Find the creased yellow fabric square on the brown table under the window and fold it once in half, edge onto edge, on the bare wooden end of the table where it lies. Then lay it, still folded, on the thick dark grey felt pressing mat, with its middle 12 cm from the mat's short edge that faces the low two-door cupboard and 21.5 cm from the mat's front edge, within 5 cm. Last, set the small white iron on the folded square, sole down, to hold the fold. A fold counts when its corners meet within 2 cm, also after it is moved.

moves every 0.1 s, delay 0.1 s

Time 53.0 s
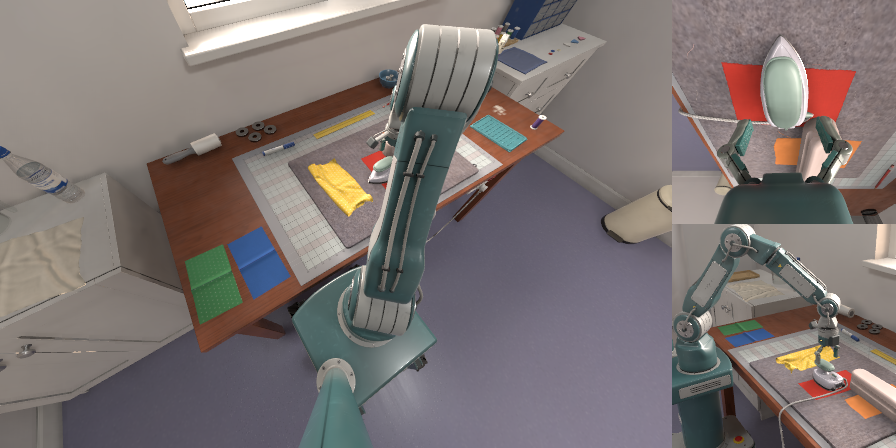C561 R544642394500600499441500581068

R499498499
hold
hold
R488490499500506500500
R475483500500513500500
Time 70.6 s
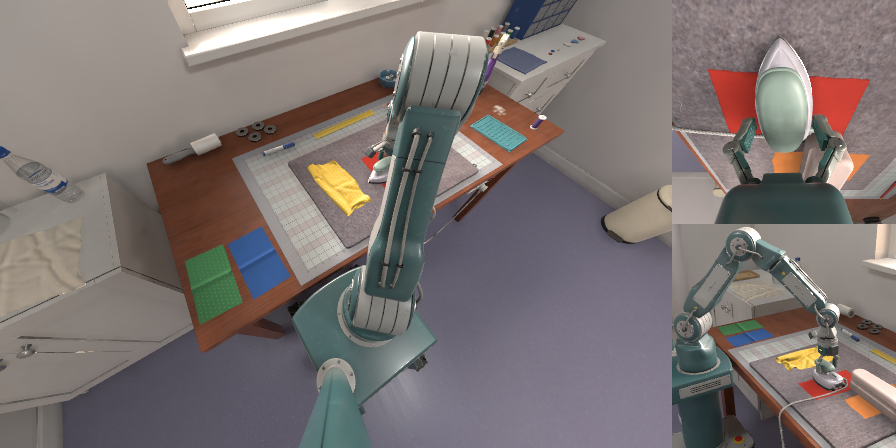C561 R543651394500600500441500580054

R500498499500500500460
R500499499500500500490
R500499499500500500490
R500499499500500500490
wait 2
R500497499
R500485499
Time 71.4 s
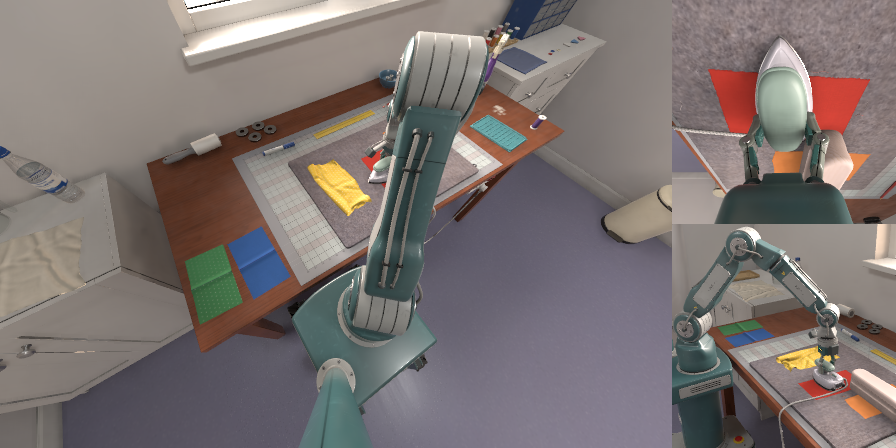C561 R543651394500600500441500580039

R498471499
R487465500501499500500
R474467500501498500500
R463479500500496500500
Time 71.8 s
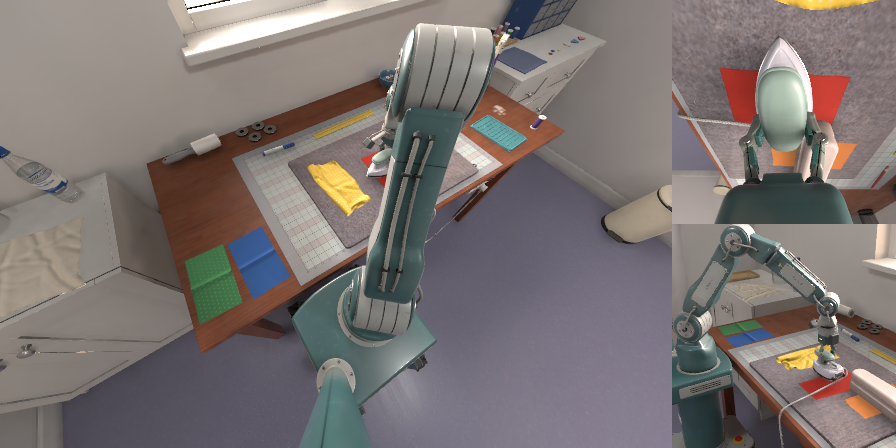C561 R539641394500600500440500580039

R455490500500495500500
R451497500500494500500
R452497500501494500500
R452497500501494500500
